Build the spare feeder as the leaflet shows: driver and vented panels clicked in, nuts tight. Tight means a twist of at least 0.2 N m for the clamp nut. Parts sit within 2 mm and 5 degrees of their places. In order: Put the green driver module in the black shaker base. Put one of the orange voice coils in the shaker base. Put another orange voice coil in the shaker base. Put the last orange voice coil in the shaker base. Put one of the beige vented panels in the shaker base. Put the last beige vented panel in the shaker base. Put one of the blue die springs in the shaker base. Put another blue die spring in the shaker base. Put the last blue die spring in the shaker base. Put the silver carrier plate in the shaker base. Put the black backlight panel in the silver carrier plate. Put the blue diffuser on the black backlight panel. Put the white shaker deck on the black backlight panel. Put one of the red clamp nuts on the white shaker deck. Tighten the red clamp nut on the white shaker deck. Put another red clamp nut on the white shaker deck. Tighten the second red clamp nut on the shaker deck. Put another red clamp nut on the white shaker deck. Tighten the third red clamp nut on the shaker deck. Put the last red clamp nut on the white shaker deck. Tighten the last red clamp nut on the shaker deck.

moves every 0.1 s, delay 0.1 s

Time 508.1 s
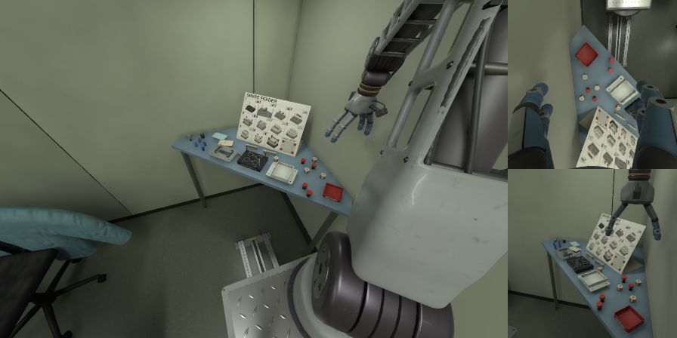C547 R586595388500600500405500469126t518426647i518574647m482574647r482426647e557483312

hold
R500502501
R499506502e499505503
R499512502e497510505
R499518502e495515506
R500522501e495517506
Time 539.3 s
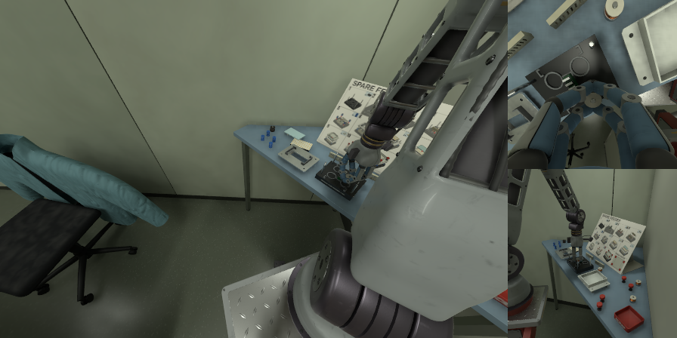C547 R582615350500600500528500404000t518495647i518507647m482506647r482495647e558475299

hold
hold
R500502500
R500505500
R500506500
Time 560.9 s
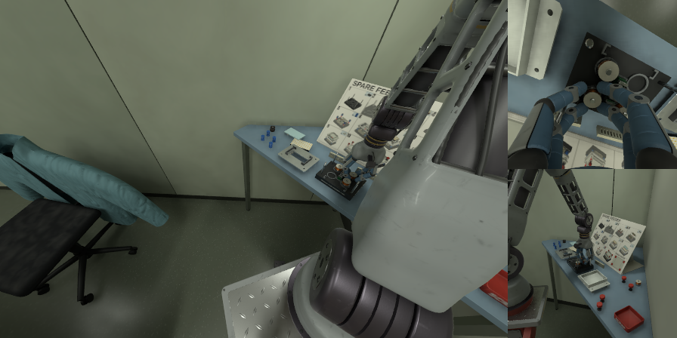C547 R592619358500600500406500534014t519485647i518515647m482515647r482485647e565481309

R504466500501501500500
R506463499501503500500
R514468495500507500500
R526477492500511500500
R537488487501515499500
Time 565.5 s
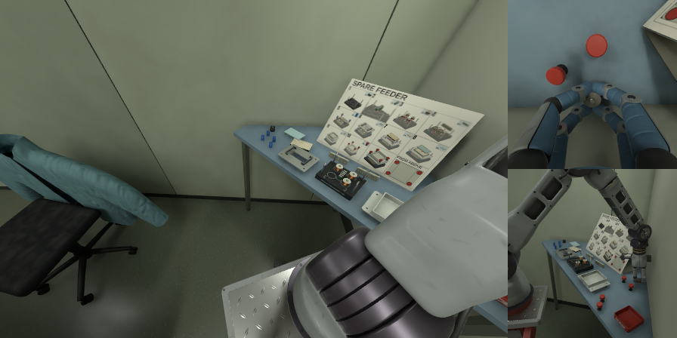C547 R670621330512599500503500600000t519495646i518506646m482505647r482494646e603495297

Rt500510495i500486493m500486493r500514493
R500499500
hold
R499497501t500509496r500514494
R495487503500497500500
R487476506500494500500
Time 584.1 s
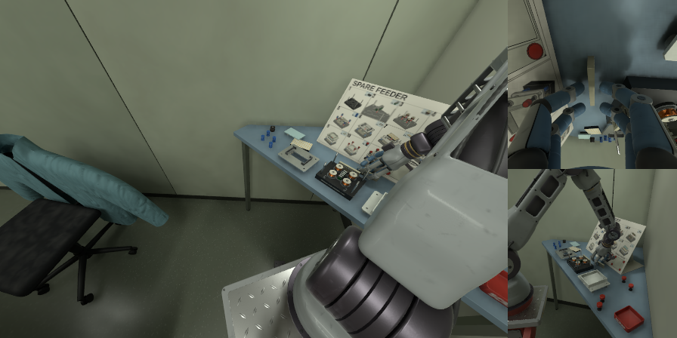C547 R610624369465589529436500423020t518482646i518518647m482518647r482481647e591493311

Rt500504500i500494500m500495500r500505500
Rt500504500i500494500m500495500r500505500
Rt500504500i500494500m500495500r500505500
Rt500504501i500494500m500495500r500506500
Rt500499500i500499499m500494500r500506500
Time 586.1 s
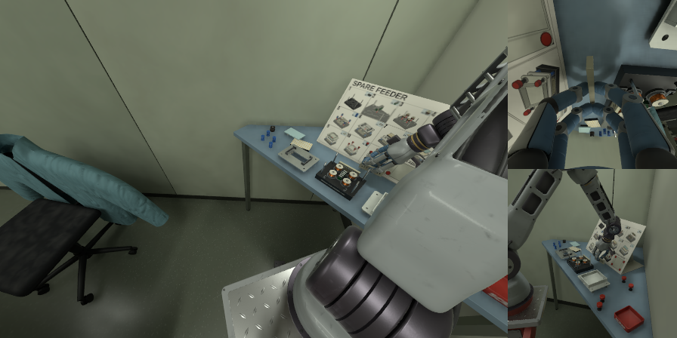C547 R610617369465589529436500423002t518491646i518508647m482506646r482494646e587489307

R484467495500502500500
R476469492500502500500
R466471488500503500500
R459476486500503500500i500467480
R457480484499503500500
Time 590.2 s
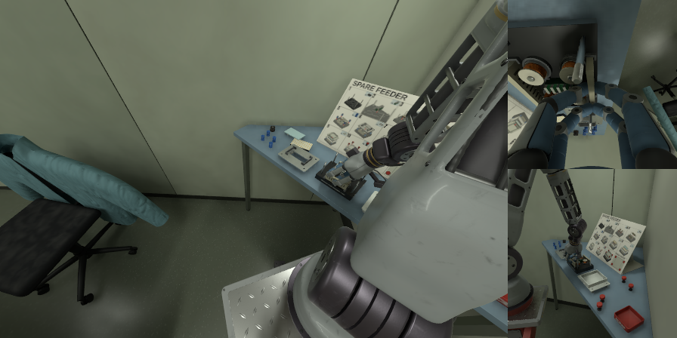C547 R572617354470589534426500433002t518490646i518508647m482506646r482494646e566477298

Rt500507497i500487495m500492496r500508496
Rt500506497i500489495m500494497r500506497
R501500500t500506498i500490496m500495498r500505498
Rt500505498i500491496m500496498r500504498
Rt500507497i500489495m500494497r500507497
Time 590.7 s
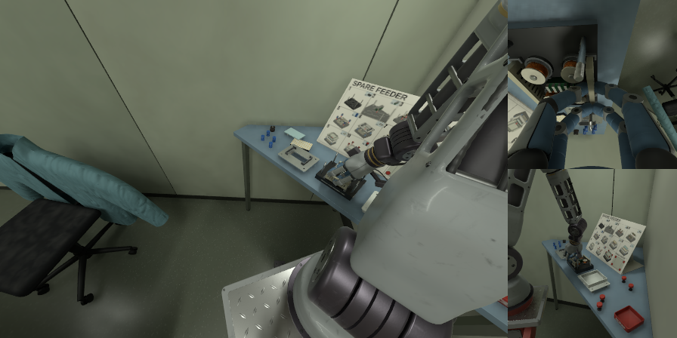C547 R572617353470589534426500433004t518489647i518509647m482506646r482494646e566476298

Rt500515493i500479489m500484491r500517491
Rt500522488i500468481m500473484r500527483
Rt500524486i500466478m500471481r500529481
Rt500524487i500466478
hold
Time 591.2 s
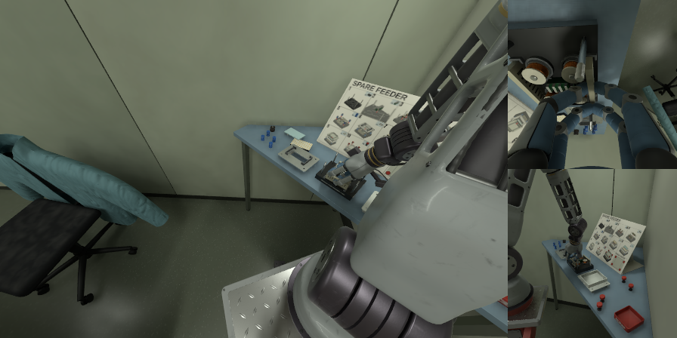C547 R572617353470589534426500433002t518490646i518508647m482505645r482495645e566476298

hold
R500496500
R501492500
R501493499
hold
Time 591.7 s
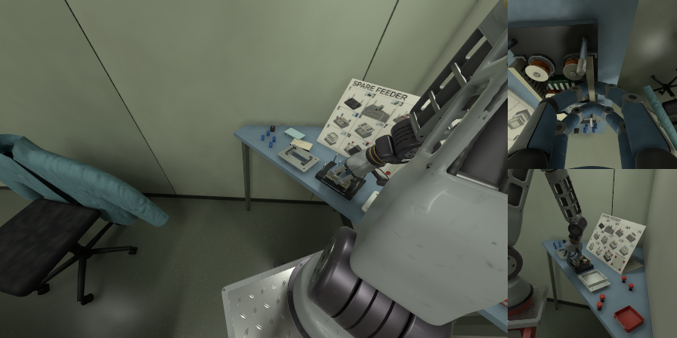C547 R572615353470589534426500433002t518491646i518508647m482505645r482495645e565475296

hold
hold
R499501500501500501500
R499502500502501501500
R499504500
R499505500
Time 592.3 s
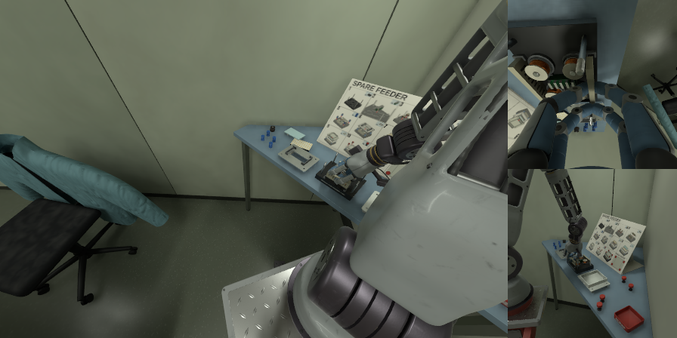C547 R572615353469588535425500434002t518491646i518508647m482505645r482495645e565475296

R499506500
R499506500
R499508501
R499508500
R500507500
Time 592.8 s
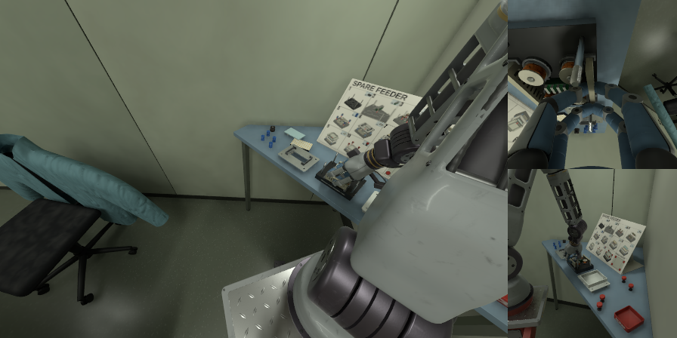C547 R572618354469588536425501434002t518491646i518508647m482505645r482495645e567477299

hold
hold
R500502500t501520489i500469481m500475485r500525485
R500499500t501515492i500475487m500482490r500519490
R500497501t500512495i500480491m500486494r500514494
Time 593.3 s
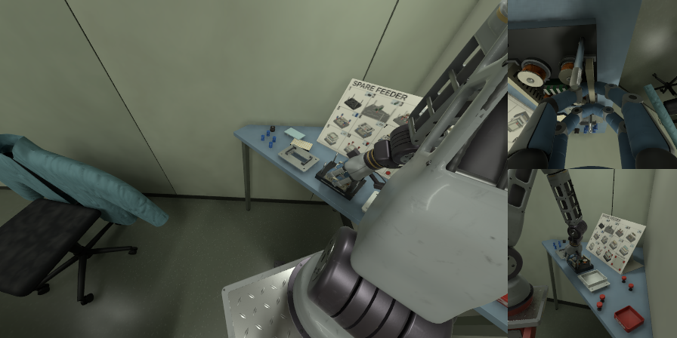C547 R572618353469588536425501434002t518490646i518508647m482505645r482495645e567477299

R500496501t500510496i500484493m500490495r500511495
R500496500t500508497i500486494m500492497r500508496
Rt500507497i500488495m500494497r500507497
Rt500506498i500489496m500495498r500505498
Ri500491496m500496498r500504498
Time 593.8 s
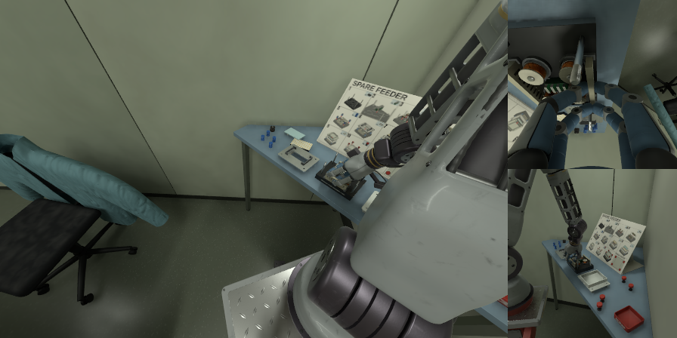C547 R571617353469588536425500434004t519489647i518509648m482506645r482494646e566476298

R500496501t500504498i500493497m500497499r500503499
R500484501t500502499i500497499m500499500r500501500
R498472502500498500500t500499500i500500499m500500499r500501500
R495468506499492499500m500501500r500500499
R490472511497486498500t500495500i500507500m500504500r500495500
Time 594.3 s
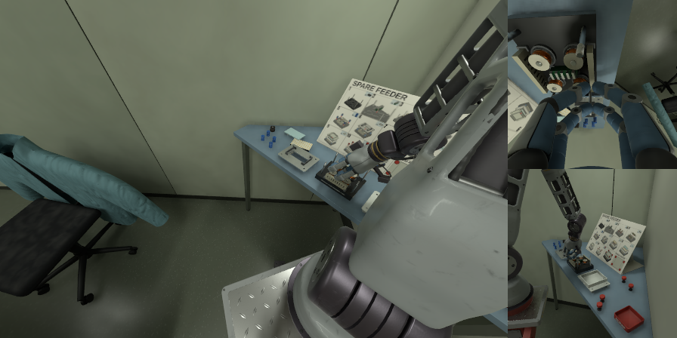C547 R571609354469588535426501432002t519490647i518508647m482507646r482493646e563474293

R483477518496482496500t500495500i500507500m500506501r500493500
R477484524496479495500t500497500m500506501r500493501
R471492531496475495500
R468499535496471494500
R466505537497468492500
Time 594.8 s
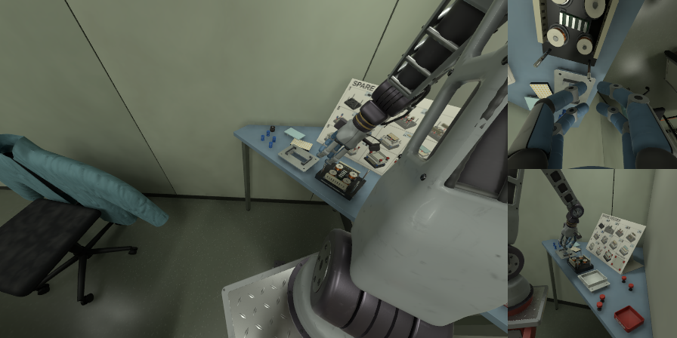C547 R559600366467593516457500410014t519485647i518515647m482514647r482486646e555473294

R465508537498467491500m500501500
R465511536499467491500
R466513534500467491500
R465513534501467492500
R463513536502467492500
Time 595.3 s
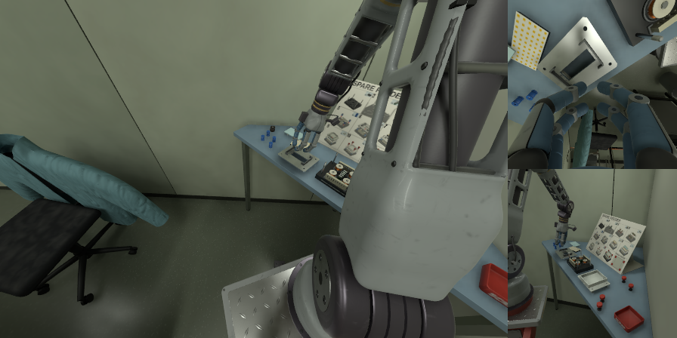C547 R541605383480598496517500401015t519485647i518515647m482515647r482486647e547480314

R461516537504467492500
R461518536505468492500
R462518535505470493500
R465517534505472494500
R473518527505479496500
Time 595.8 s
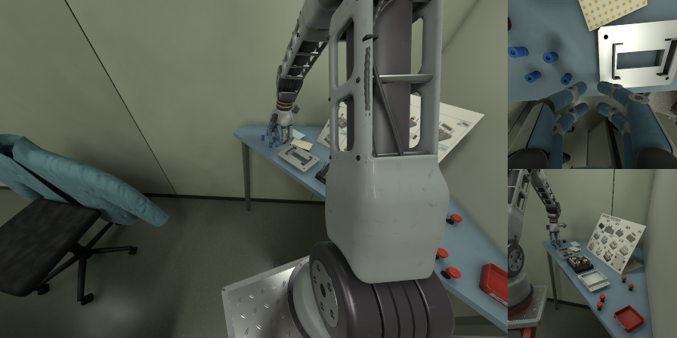C547 R521614402496600496568499427015t519485647i518515647m482515647r482486647e533491330

R482517518504486498500
R491511509502493499500
hold
hold
hold
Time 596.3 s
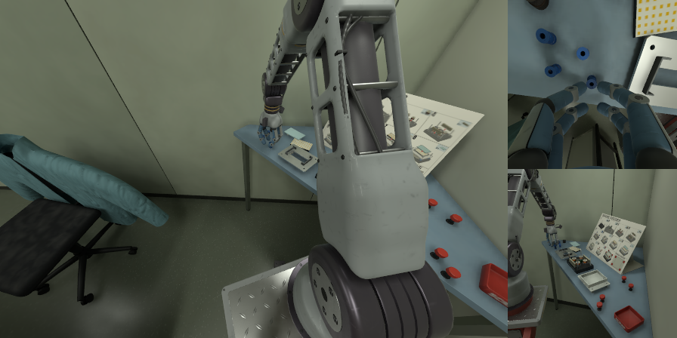C547 R514620408500600500580500441015t519485647i518515647m482515647r482486647e527498336

Rt500499500i500501500m500501500r500498500
Rt500496500i500504500m500505500r500495500
Rt500493500i500507500m500507500r500493500
hold
hold
hold
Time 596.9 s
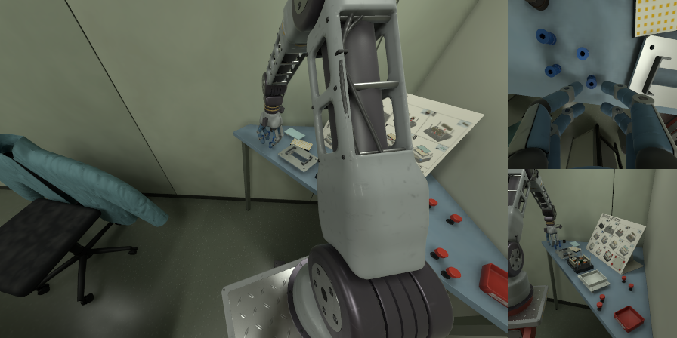C547 R514620408500600500580500440028t519478647i518522647m482521647r482479647e527498336

R500501500500499500500
R501505500500494500500
R501509500500489500500
R500514500500492500500
R499516500
R499512500
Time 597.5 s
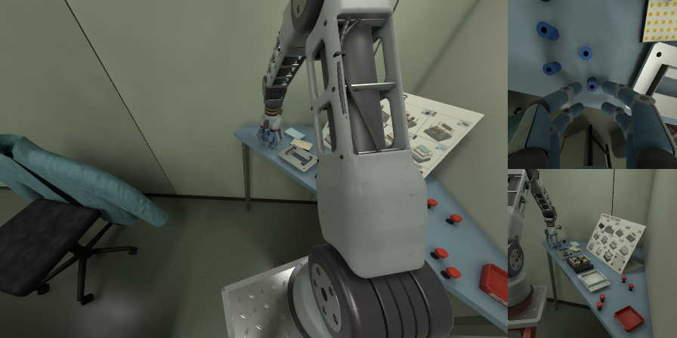C547 R514623408500600500586500449029t519478647i518522647m482522647r482478647e527499337

hold
hold
hold
Rt500505500i500496500m500496500r500504500
Rt500506500i500494500m500495500r500505500
Rt500506500m500495500r500505500
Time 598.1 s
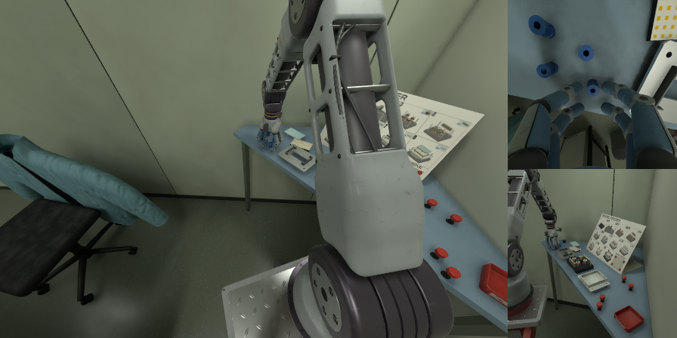C547 R514626408500600500586500449024t519480647i518521647m482520647r482480647e526501339

Rt500506500i500494500m500495500r500505500
Rt500506500i500494500m500495500r500505500
Rt500506500i500494500m500494500r500505500
Rt500501499i500499499m500494500r500505500
Rm500494500r500505500
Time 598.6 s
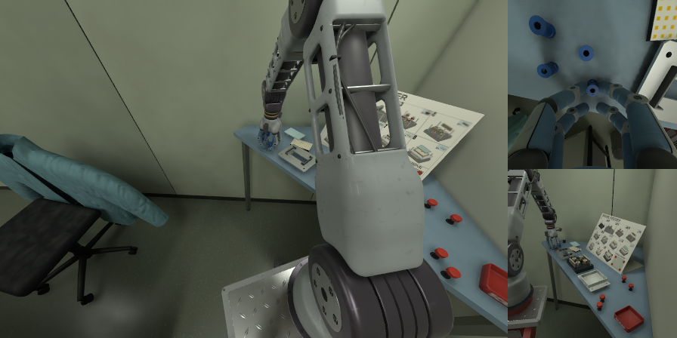C547 R514626408500600500586500449013t519486648i518516648m482512647r482487647e526501339

Rm500494500r500505500
Rm500494499r500506499
Rt500503499i500496499m500498499r500502499
Rt500506498i500491497m500494497r500506497
Rt500509497i500486495m500489495r500510495
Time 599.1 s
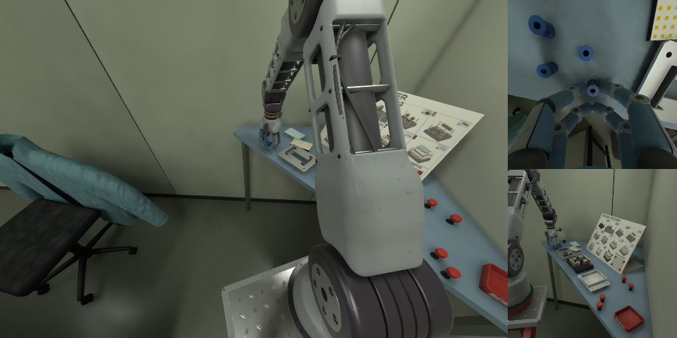C547 R514626408500600500586500449014t519486647i518516647m482506647r482492647e526501339

Rt500510496i500485494m500488494r500512494
Rt500510496m500488494
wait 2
R500498499
R500495499
R500488499
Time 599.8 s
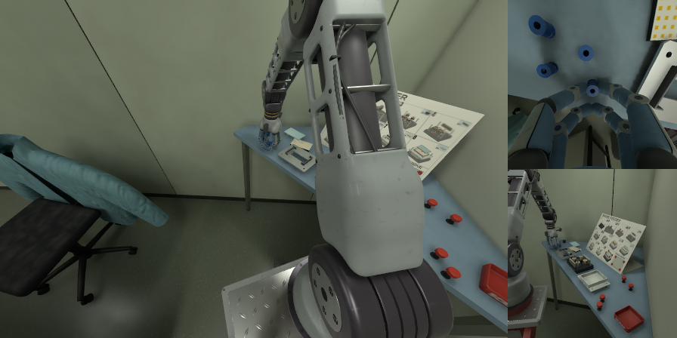C547 R514626408500600500586500449012t519487647i518515647m482505646r482494646e526500339

R500480500
R499480500
R499489500
R500497500
hold
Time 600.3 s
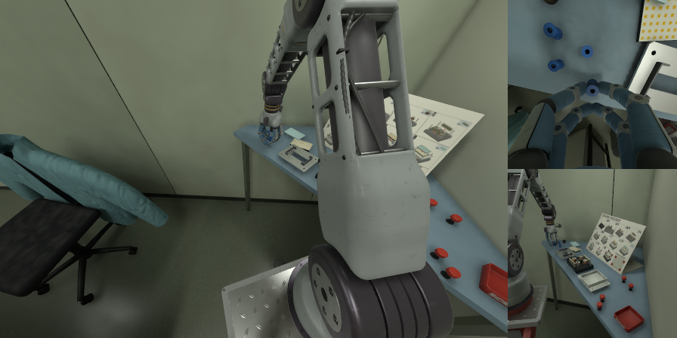C547 R514618408500600500586500449012t519487647i518515647m482505646r482494646e527497335

hold
hold
R508493492500497500500
R517486483500494500500
R527482472500491500500
R534484465500489500500
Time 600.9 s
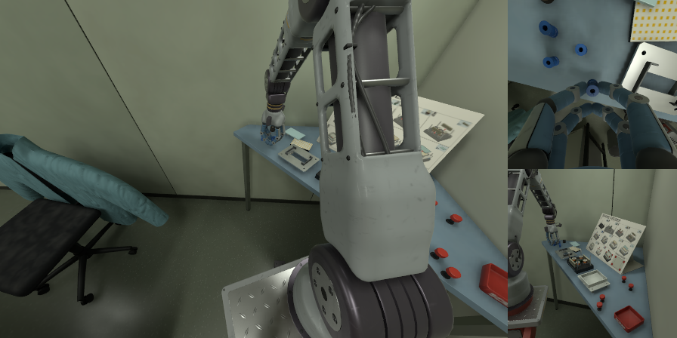C547 R518616405500600500588500453012t519487647i518515647m482505646r482494646e529494332

R538484461500488500500
R539486462499487500500
R539485461499486500500
R540484459499485500500
R540483459499485500500
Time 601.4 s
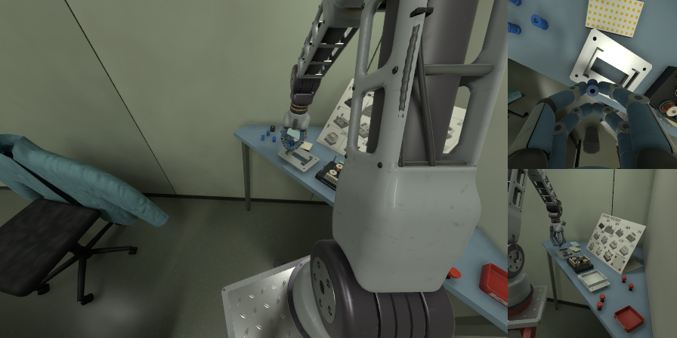C547 R537608386500600500596500473012t519487647i518515647m482505646r482494646e539481316

R540484460499485500500
R540484460499485499500
R540485460499484499500
R540486460499485499500
R539487460499485499500
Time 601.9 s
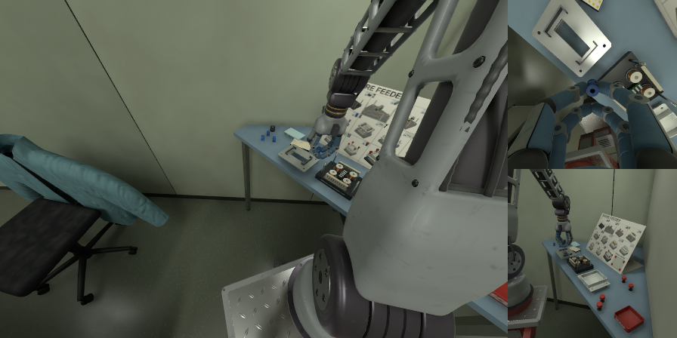C547 R559599365500600499600500501012t519487647i518515647m482505646r482494646e546473297

R538488460499486499500
R537490460499487500500
R537498462499488500500
R534507467499489499500
R524517477499492499500
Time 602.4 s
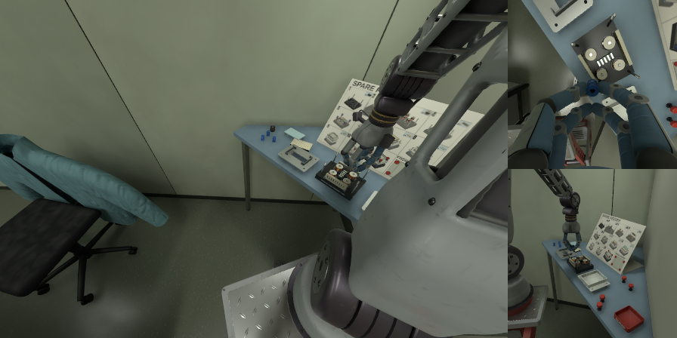C547 R579594344500600499597501526012t519487647i518515647m482505646r482494646e549469281

R513522487499495499500
R506517495499497499500
hold
hold
R499500500
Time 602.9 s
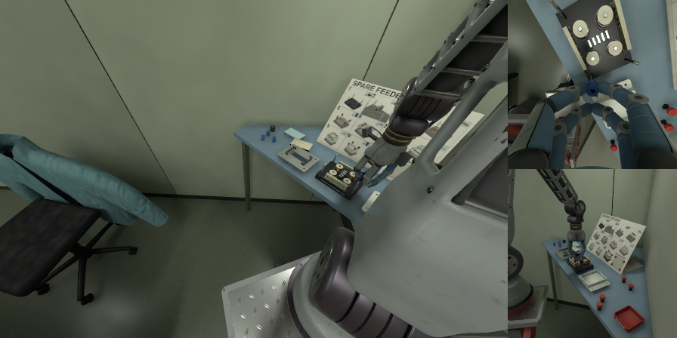C547 R587602337501600498594500535012t519487647i518515647m482505646r482494646e553470284

hold
R500502499501500500500
R500504498502500501500
R500506497
R500508498
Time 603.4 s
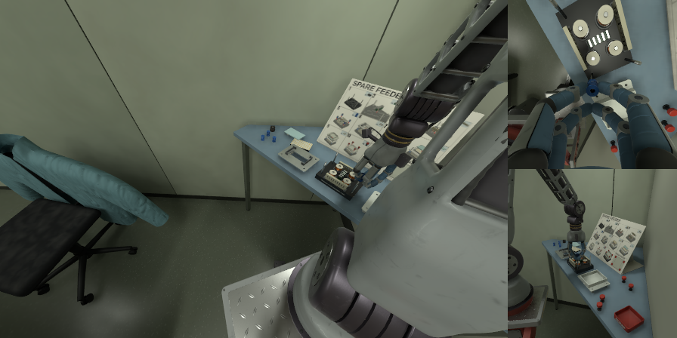C547 R587602337501600499594500535012t519487647i518515647m482505646r482494646e553470283

R500512499
R501516500
R501518499
R500517498
R499517499
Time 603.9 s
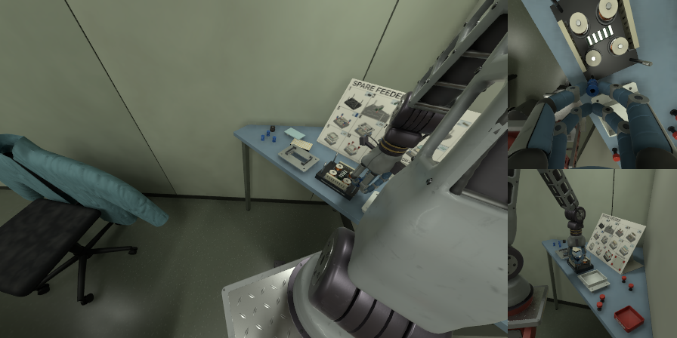C547 R587609336500600500594500535012t519487647i518515647m482505646r482494646e556471288

R499518500
R500519499
R500517499
R500512499
R500506499
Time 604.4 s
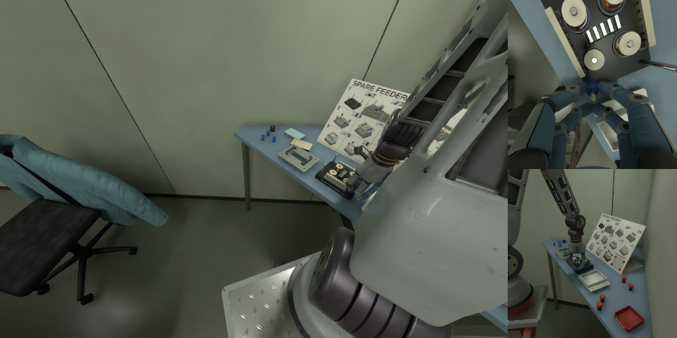C547 R587619336500600500594500534012t519487647i518515647m482505646r482494646e561474296

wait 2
R500501500t500508497i500490496m500491496r500509496
Rt500503499i500496499m500497499r500503499
Rt500499500i500501500m500501500r500499500
hold
Rt500499500i500501500m500501500r500499500
Rt500499500
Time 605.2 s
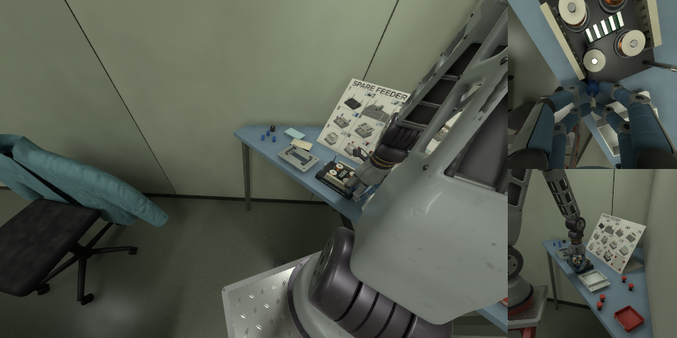C547 R587620336500600500594500535015t519486647i518516647m482506646r482492646e562475297

Rt500497500i500503500m500503500r500497500
Rt500494500i500506500m500509500r500491500
Rt500492500i500508500m500514500r500488500
Rt500495500i500505500
Rt500499500i500502500r500494501
Ri500499500
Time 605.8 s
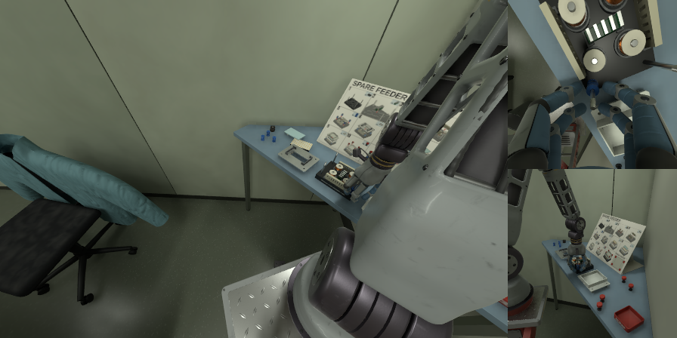C547 R587620336500600500594500535030t519477647i518524647m482518646r482481646e562475297

Ri500498500
Rr500499500
R499497501
R499485500
R498472500
R496464503
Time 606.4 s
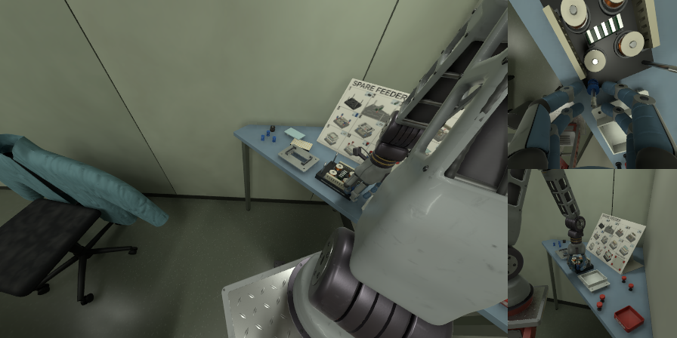C547 R586618336500600500594500535028t519478647i518522647m482521646r482478647e561474295

R493463509
R488468519500499500500
R483475527
R478483535
R473489540500499501500
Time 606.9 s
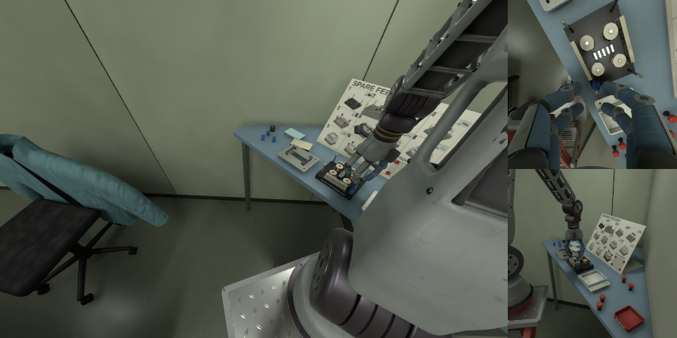C547 R581601343501600500594499535028t519478647i518522647m482521646r482478647e552470285

R469496543500498501500
R468500543500498500500
R467505544500498500500
R467508544
R468511544501499501500
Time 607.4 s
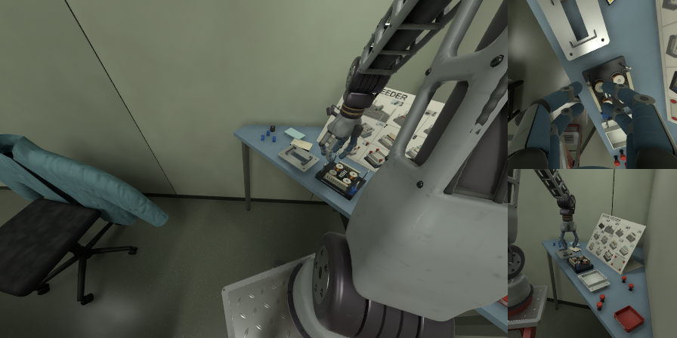C547 R565598365501600499593499538028t519478647i518522647m482521646r482478647e548473297

R470512544501498501500
R471514544
R471514544501498500500
R470514544
R469514543501499501500
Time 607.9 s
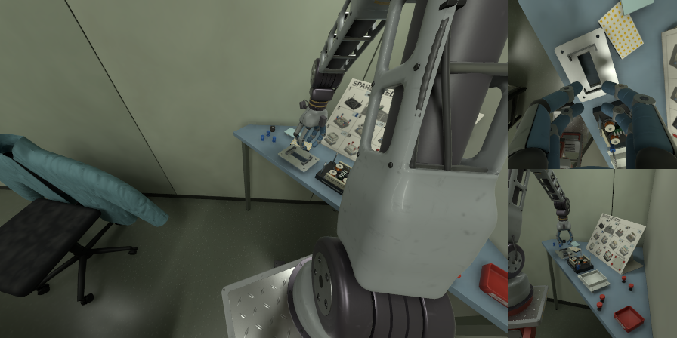C547 R548605388501600499591500541028t519478647i518522647m482521646r482478647e543481316

R468516542501499501500
R467516542501498500500
R467515541
R469514539500499501500
R476517531500499501500
